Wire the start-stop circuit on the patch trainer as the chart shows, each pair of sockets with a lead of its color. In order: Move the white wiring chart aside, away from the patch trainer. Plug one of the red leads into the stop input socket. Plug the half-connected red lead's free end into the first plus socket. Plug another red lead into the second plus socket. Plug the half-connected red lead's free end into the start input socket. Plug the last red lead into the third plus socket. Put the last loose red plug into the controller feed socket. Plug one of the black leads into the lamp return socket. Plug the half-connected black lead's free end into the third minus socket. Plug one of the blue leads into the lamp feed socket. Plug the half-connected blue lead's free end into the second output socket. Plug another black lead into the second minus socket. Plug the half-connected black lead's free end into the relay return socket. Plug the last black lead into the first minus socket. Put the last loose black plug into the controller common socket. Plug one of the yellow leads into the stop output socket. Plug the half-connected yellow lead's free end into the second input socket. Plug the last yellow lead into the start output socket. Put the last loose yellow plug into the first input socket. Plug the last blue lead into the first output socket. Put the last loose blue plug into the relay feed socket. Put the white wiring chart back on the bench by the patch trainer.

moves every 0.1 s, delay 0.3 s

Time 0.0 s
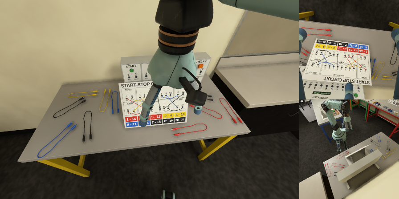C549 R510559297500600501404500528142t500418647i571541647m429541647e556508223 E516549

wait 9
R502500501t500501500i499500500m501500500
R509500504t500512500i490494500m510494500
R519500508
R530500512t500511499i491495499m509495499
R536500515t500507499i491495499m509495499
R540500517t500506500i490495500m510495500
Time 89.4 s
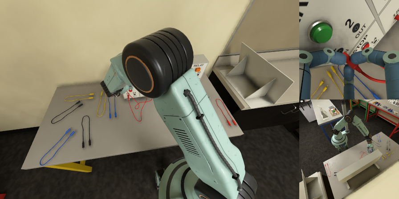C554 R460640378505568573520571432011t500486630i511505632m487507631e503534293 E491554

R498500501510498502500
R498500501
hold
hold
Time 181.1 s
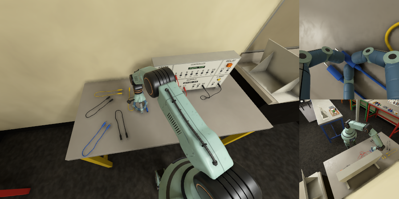C554 R484690358511588454478547586014t500483632i511506634m487507633e508580326 E491554

R501502500t500503499
R501500500
R500497500
R500494499
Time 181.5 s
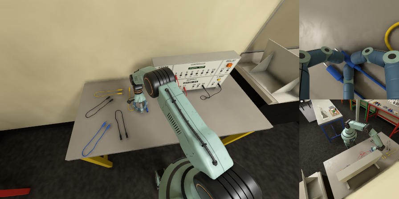C554 R484690358511588454478547586013t500483631i511505632m488506632e508581326 E491554

R500491499i495499497
R500489500
R500487500m505499497
R500487500
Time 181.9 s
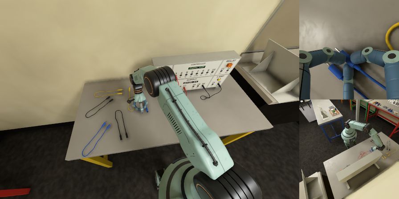C554 R484688357511588454478547586011t500485631i511505633m488506632e509579326 E491554

R500491500
hold
hold
hold
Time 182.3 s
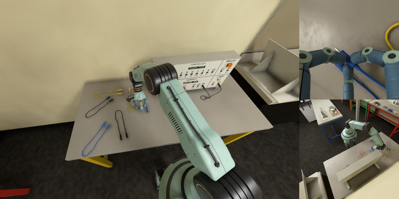C554 R484683358511588455478547586011t500485630i511505633m488506632e509575325 E491554

R505491496t500501500i493499496m507498496
R512480489500501500500
R523473480500503500500
R534472472500504500500
R543472467500505501500
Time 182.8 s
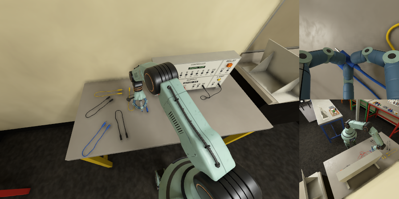C554 R485681357511588454478547586011t500485630i511505633m488506632e510573324 E491554

R547474466499506501500
R552476465499507501500
R553479467499507500500
R555480468499509500500i492499495
